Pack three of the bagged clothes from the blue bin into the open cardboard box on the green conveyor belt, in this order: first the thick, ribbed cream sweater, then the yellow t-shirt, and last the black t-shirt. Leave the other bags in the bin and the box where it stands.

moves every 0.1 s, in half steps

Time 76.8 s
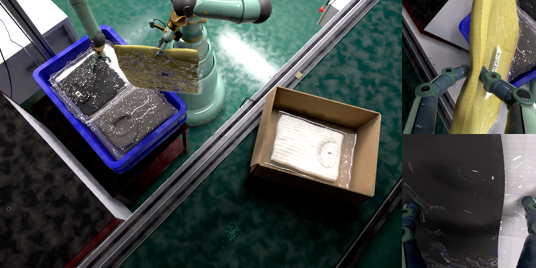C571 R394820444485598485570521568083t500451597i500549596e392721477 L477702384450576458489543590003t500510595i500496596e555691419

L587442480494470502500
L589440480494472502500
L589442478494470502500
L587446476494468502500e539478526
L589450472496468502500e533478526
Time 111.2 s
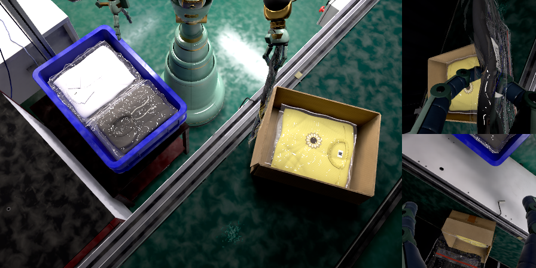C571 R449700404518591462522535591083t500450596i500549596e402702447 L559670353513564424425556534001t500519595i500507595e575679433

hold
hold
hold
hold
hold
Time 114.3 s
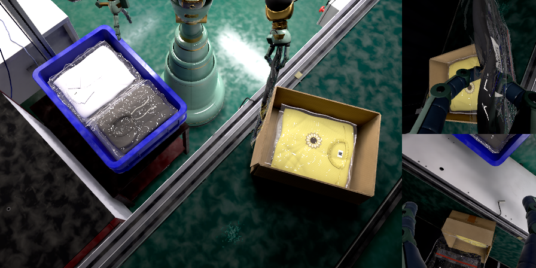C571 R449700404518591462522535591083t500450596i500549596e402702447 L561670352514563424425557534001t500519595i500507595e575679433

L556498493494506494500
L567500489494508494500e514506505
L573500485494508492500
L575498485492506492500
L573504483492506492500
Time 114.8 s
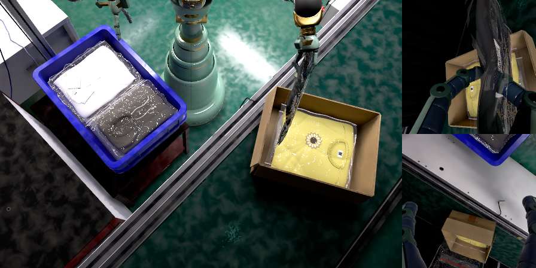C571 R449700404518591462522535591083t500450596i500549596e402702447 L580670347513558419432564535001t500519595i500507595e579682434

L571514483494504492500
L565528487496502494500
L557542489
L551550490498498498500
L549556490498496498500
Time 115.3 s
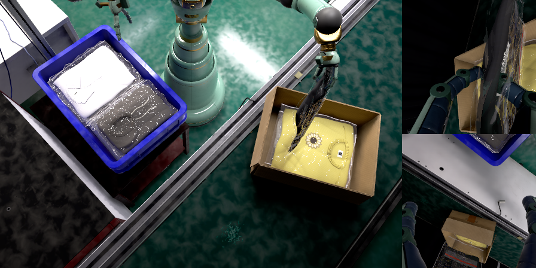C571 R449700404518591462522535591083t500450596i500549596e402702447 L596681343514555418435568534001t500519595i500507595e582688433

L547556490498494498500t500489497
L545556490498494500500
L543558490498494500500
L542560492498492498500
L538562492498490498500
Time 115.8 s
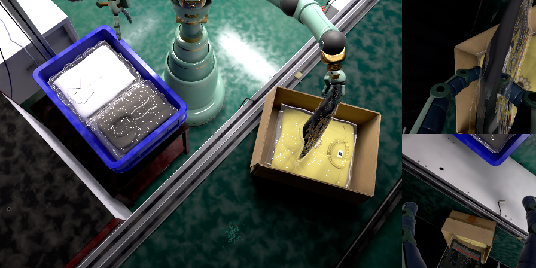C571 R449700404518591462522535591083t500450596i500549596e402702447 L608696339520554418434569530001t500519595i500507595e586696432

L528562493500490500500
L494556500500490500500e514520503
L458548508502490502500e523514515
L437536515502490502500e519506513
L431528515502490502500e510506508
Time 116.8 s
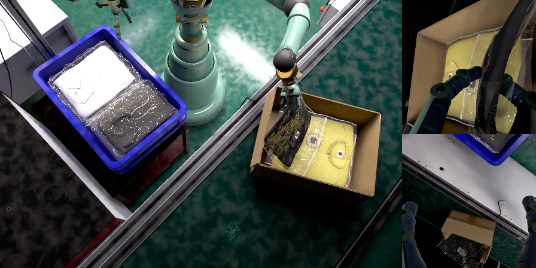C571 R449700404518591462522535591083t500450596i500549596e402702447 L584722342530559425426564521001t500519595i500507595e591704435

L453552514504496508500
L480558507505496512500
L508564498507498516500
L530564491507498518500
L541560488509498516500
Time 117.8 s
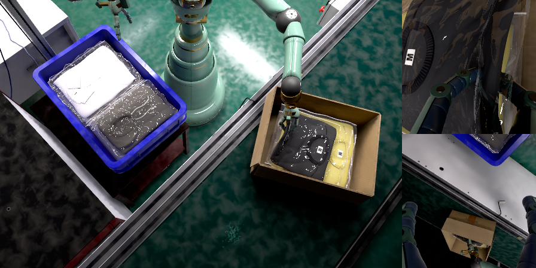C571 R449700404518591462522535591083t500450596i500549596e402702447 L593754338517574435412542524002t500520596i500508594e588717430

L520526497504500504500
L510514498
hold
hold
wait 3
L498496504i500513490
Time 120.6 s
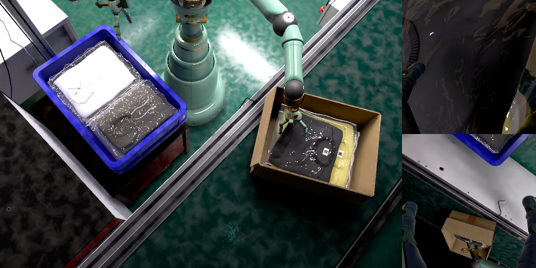C571 R449700404518591462522535591083t500450596i500549596e402702447 L595756337516575435412541525077t500547595i500458596e585719428

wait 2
Lt500499501
Lt500498501
Lt500497501
Lt500496501
L498488510t500496501
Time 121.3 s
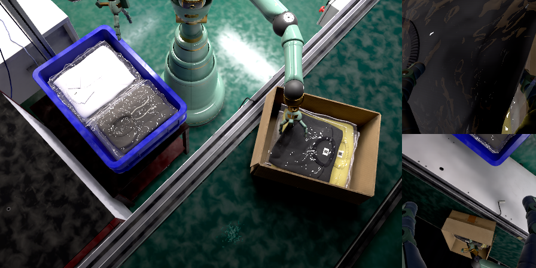C571 R449700404518591462522535591083t500450596i500549596e402702447 L595756337516575435412541525074t500544596i500458597e585719428

L495470520t500497501
L493448528t500498501e525468519
L494432534502500500500
L496418536502502502500
L496410536504504502500
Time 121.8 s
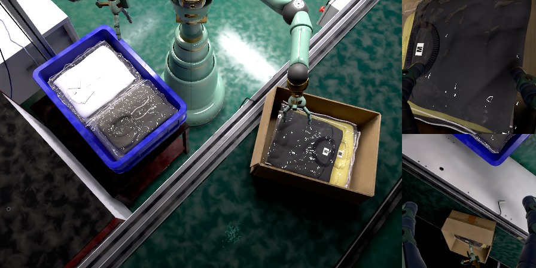C571 R449700404518591462522535591083t500450596i500549596e402702447 L594739345515575436412540526072t500541597i500458597e593711435

L497408532504506504500
L497408530506506504500
L497412526506506504500
L499420522504506504500
L499432520504506502500
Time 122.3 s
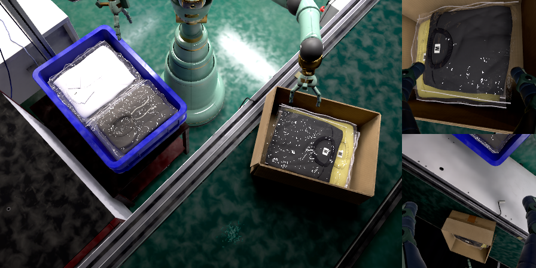C571 R449700404518591462522535591083t500450596i500549596e402702447 L593716351509579439412535533072t500541597i500458597e594703438

L499444518504504502500e490472498
L497462512e490476496
L498482506
hold
hold
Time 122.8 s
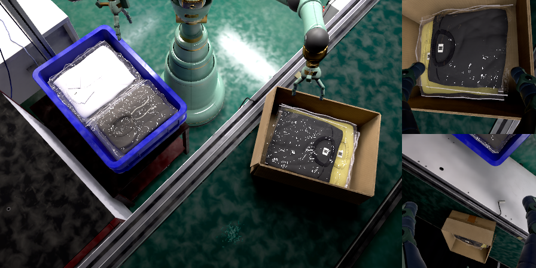C571 R449700404518591462522535591083t500450596i500549596e402702447 L593710353508580440412534534072t500541597i500458597e593698438

hold
hold
hold
L500500502
hold
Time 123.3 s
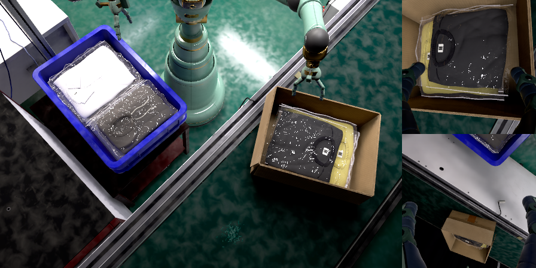C571 R449700404518591462522535591083t500450596i500549596e402702447 L593710353508580440412534534072t500541597i500458597e593698438

hold
hold
hold
hold
hold
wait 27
done
